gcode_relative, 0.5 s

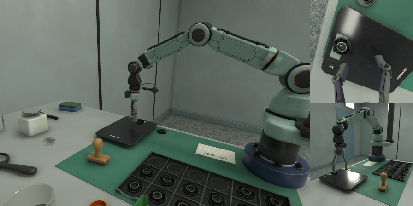R 511 9 62, 0 0 -100, -65 76 0, 54. Camera 142 593 338, 41 -86 -30, -89 -44 6

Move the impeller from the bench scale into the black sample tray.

G91 G1 X-2.8 Y-36.7 Z-1.5
